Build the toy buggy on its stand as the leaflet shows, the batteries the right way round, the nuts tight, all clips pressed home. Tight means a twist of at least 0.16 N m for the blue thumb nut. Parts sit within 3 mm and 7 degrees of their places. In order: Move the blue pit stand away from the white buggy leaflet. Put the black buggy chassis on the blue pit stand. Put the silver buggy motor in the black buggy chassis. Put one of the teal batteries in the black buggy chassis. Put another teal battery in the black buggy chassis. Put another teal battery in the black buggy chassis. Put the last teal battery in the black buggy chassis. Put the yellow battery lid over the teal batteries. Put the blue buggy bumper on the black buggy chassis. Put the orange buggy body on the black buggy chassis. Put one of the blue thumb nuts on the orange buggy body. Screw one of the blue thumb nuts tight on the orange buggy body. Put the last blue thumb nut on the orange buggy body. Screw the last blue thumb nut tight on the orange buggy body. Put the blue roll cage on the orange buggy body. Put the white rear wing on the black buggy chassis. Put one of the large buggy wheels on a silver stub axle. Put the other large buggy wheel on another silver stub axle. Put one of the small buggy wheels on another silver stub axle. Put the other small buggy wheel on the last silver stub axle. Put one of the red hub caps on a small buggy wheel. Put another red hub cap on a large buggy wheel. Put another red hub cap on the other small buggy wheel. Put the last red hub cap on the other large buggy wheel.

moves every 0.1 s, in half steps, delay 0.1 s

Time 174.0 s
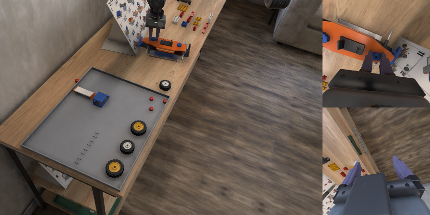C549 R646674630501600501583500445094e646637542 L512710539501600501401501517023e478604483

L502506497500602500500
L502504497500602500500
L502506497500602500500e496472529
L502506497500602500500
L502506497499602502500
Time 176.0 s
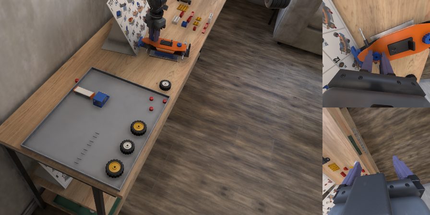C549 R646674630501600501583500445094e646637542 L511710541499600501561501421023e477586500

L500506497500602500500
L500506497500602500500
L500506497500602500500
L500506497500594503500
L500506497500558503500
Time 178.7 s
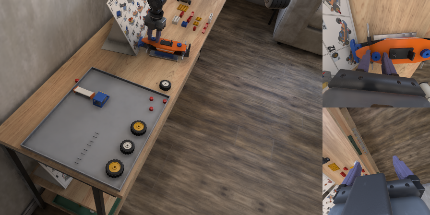C549 R646674630501600501583500445094e646637542 L511711540499600499598501480034e477595491

L502502501500396500500
L502502501500394500500
L500500500500394500500
L498500499500394500500
L500500500499394502500e509522482
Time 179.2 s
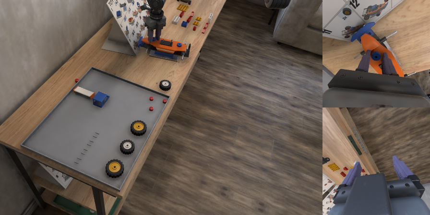C549 R646674630501600501583500445094e646637542 L510711539500600499575501566034e478602485

L502500501500396500500
L500500503500396500500
L498500499500394500500
L500500500500394500500
L501502498500394500500
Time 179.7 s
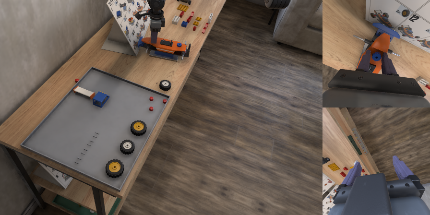C549 R646674630501600501583500445094e646637542 L511711538501600499472501596034e482611477

L500502500500394500500
L500500500500394500500
L500500500500394500500
L500500500500396500500e520522487
L500502500500396500500
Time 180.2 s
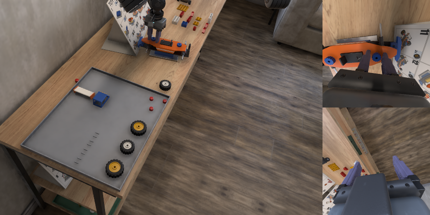C549 R646674630501600501583500445094e646637542 L513711538502600501404501526034e487618472

L499500502500394500500
L500500500500394500500
L502500501500398500500
L500500500500432500500
L500500500500474500500
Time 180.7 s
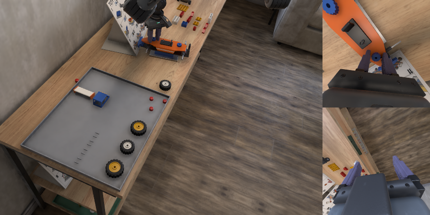C549 R646674630501600501583500445094e646637542 L513711539501600502418501443034e494624468

hold
hold
L500500500500500500484
L500500500
hold
hold
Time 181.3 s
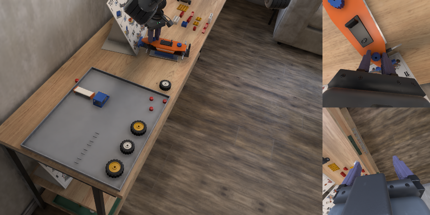C549 R646674630501600501583500445094e646637542 L513711540500600502421501438024e495624468

hold
hold
L500500500500504500492
L500500500500538500500
L500500500500580500500
L500502500500600500500
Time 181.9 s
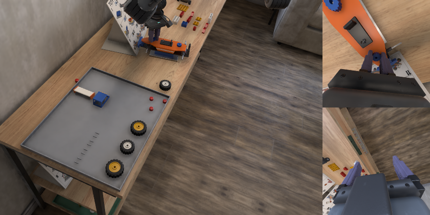C549 R646674630501600501583500445094e646637542 L513711539501600502414501449024e494624468

L502502501500606500500e469470522
L502502501500606500500
L502502501500606500500
L502502501500606500500
L500502500500606500500
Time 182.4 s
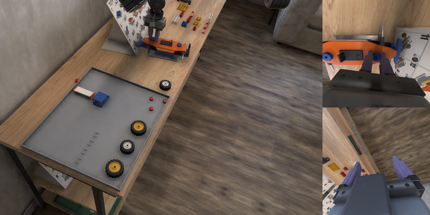C549 R646674630501600501583500445094e646637542 L512711538502600500416501554024e485615474

L500502500500606500500
L502502501500606500500
L502502501500606500500
L503502500500606500500
L503502500500606500500
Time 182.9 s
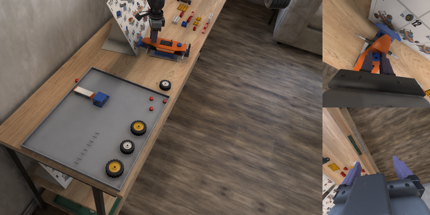C549 R646674630501600501583500445094e646637542 L511711538501600498503501600024e480608480

L503502500500606500500e487470528
L503502500500606500500
L503502500500606500500
L501502498500606500500
L501502498500606500500
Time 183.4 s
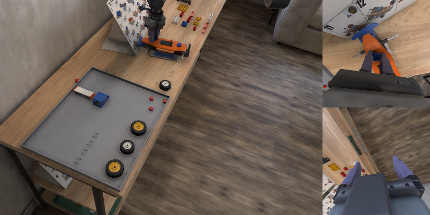C549 R646674630501600501583500445094e646637542 L510711540499600498587501549024e477600487

L501502498500606500500
L501502498500606500500
L501502498500604500500
L501502498500606500500
L501502498500606500500e504466535
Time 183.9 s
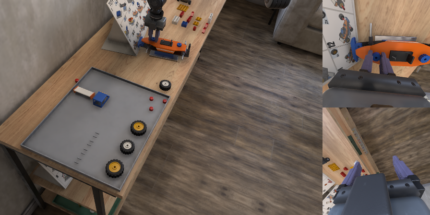C549 R646674630501600501583500445094e646637542 L511711541498600500587501451024e477592495

L501502498500606500500
L500502497500606500500
L500502497500604500500e506484519
L501502498500606500500
L500502500500602500500
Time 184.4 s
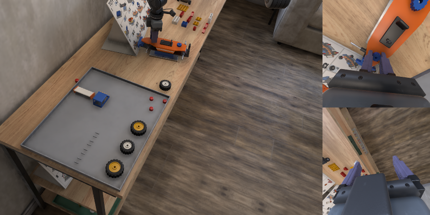C549 R646674630501600501583500445094e646637542 L512711541499600501513502401024e478585501

L500502500500570500500
hold
L500502500499504502500
hold
L500502500500498500515
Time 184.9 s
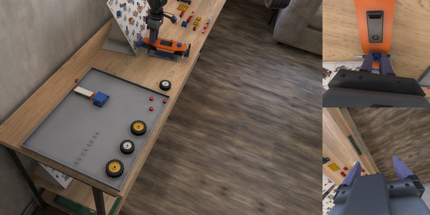C549 R646674630501600501583500445094e646637542 L513711540500600502462501408024e480581506

L500502500500498500511
hold
hold
L502500501500496500500
L500500500500462500500
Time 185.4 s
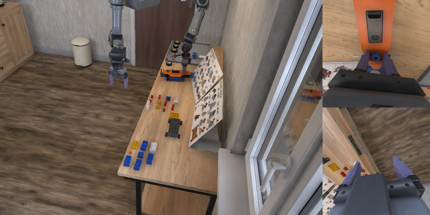C538 R445729597499600499408500539094e429692683 L560767710501600499520501598035e586637749

L500500500500420500500
L500500500500398500500
L500498500500394500500
L500500500500394500500
L500500500500394500500
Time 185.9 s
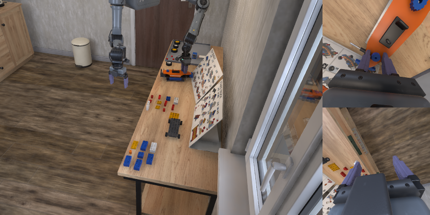C538 R445729597499600499408500539094e429692683 L561766709501600500450501587035e587643757

L500500500500396500500
L499500499500394500500
L500500500500394500500
L500500500499396499500
L501500499501394499500
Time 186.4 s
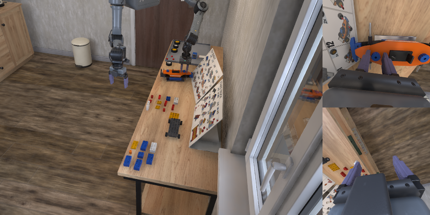C538 R445729597499600499408500539094e429692683 L562766710501600501400501492035e585653767

L499500499500394500500
L500500500500394500500
L501500501500394500500
L501500499500396500500
L499500499500396500500
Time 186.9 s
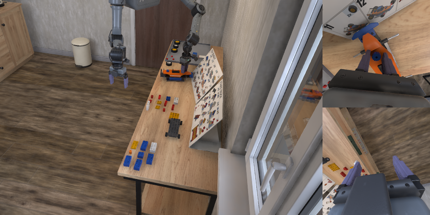C538 R445729597499600499408500539094e429692683 L563766711500600502447501415035e583660773

L500500500500394500500
L500500500500394500500
L500500500501394499500
L499500499501394499500
L499500499500394500500
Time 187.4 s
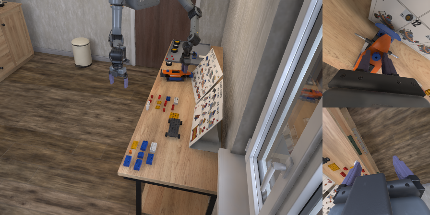C538 R445729597499600499408500539094e429692683 L561766712499600501545501411035e577668778

L500500500500394500500
L501500501500394500500
L500500500500396500500e478520512
L499500501500396500500
L500498500500394500500
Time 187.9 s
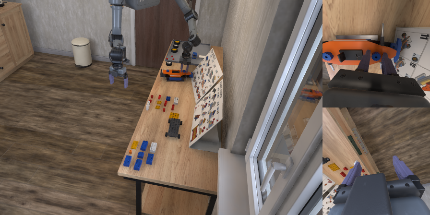C538 R445729597499600499408500539094e429692683 L560766712498600499600502492035e570674782

L500500500500394500500
L500502500500398500500
L500502500500432500500
L501500501501474499500
hold
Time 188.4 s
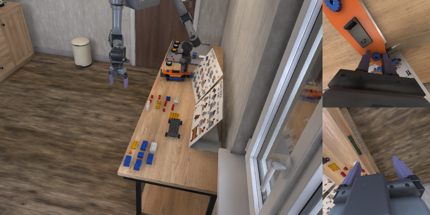C538 R445729597499600499408500539094e429692683 L560766710499600498566501575035e562681784

hold
L497500500500502500484
hold
L500500500
hold
